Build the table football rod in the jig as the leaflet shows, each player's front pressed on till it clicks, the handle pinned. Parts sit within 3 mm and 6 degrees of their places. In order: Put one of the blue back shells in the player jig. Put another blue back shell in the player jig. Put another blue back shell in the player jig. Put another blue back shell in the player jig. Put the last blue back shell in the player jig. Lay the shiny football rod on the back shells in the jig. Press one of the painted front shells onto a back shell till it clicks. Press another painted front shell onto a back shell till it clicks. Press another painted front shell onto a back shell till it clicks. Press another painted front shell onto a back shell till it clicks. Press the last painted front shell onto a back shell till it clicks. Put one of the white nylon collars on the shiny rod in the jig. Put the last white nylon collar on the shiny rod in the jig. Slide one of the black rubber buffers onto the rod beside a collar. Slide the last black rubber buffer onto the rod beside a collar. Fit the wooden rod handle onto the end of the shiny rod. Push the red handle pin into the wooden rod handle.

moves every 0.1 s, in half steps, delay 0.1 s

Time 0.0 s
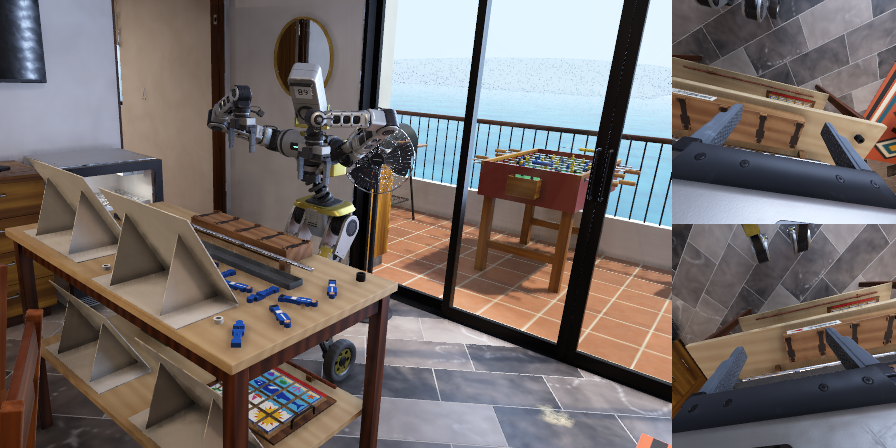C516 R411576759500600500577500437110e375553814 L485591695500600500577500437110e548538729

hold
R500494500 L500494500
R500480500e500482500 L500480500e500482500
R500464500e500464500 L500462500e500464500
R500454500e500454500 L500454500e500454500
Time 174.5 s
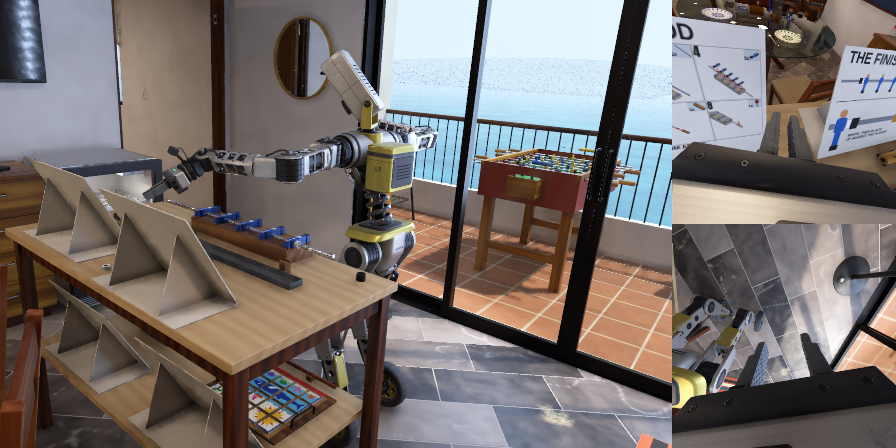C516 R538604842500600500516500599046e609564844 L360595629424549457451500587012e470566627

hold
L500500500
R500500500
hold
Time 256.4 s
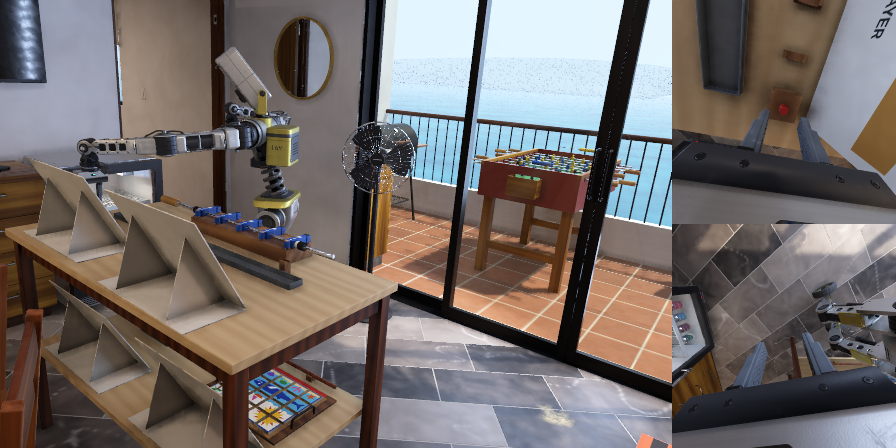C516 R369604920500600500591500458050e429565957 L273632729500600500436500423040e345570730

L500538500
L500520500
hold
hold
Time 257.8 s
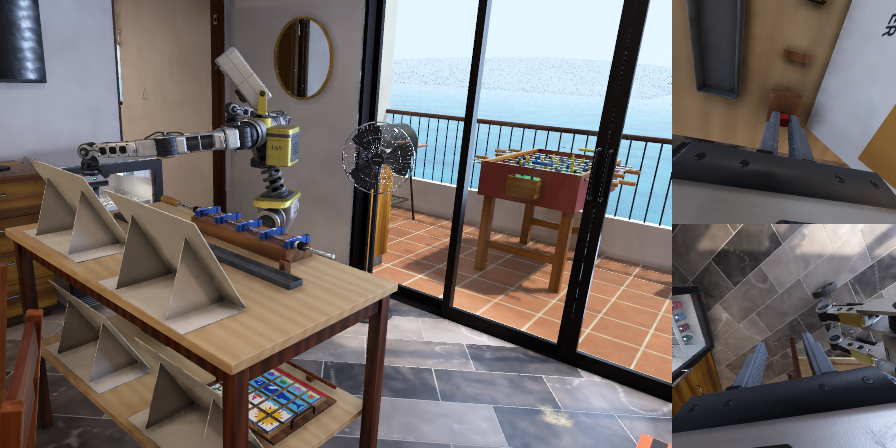C516 R369604920500600500591500458050e429565957 L274633730500600500436499423013e345571730

L549458553500508498500
L566474572500510498500
L574482580500510498500
L573482582502510498500
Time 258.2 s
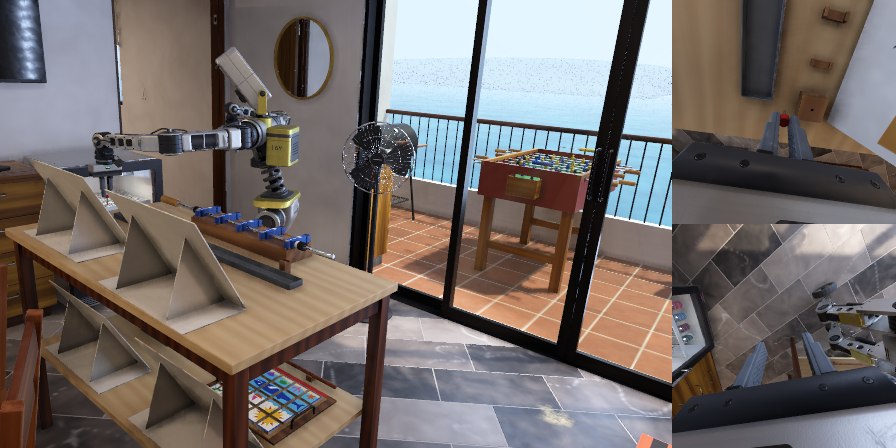C516 R369604920500600500591500458050e429565957 L285625742499600499432499427013e353567721

L573482582502512498500e523490477
L575482582502512498500e517488485
L575484582500510498500
L573484582500510500500
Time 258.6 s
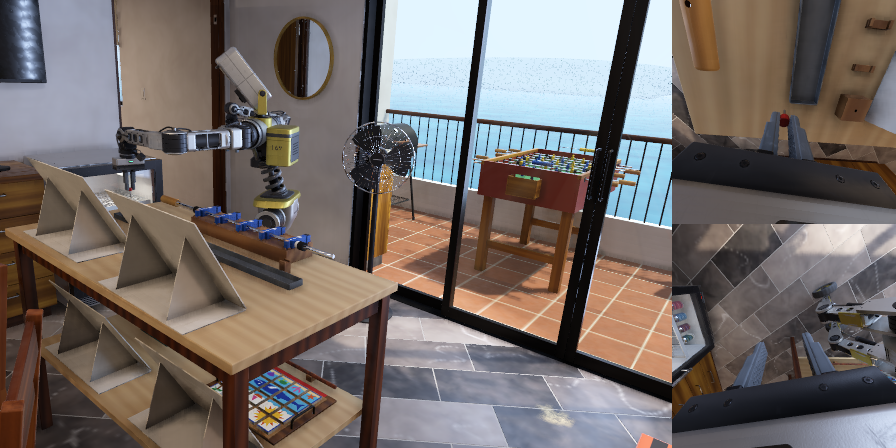C516 R369604920500600500591500458050e429565957 L303621761500600499425499434013e358565716

L573482582502512500500
L573482582502512498500
L570484580500510498500
L564486572500508498500
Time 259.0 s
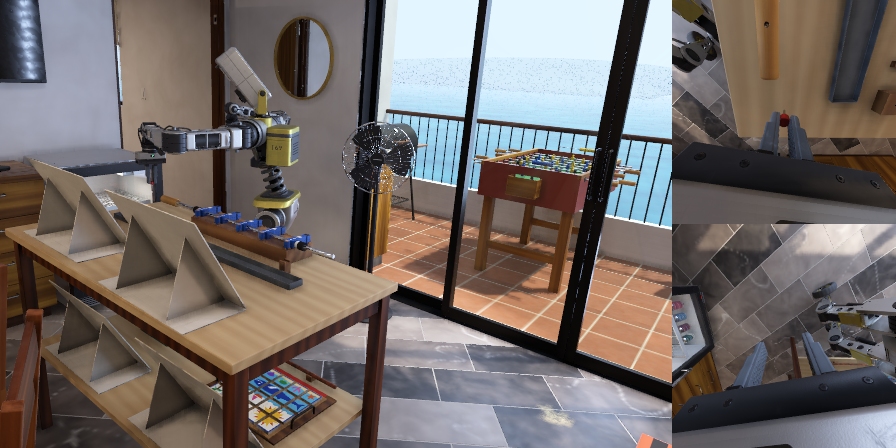C516 R369604920500600500591500458050e429565957 L316617776499600499421499439013e358565716

L549488555502508498500e483490517
L532492536
L515496517500502500500
hold
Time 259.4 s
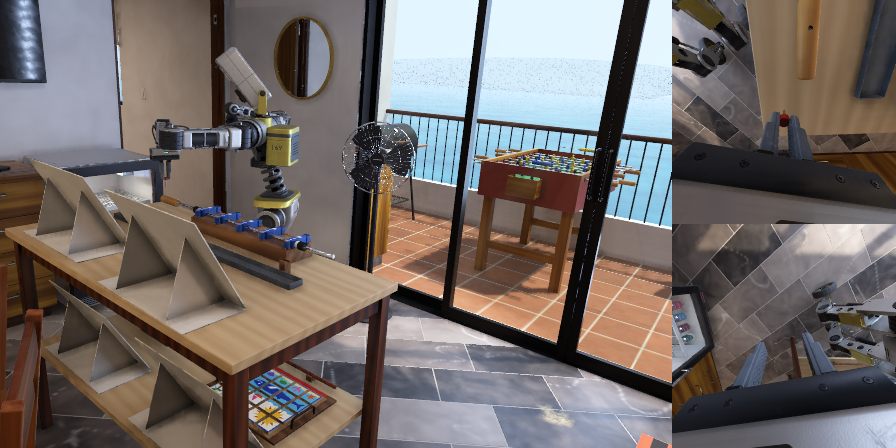C516 R369604920500600500591500458050e429565957 L326615787500600500418500443013e354563720

L500500502
hold
B499500501
B500500510
B500500527
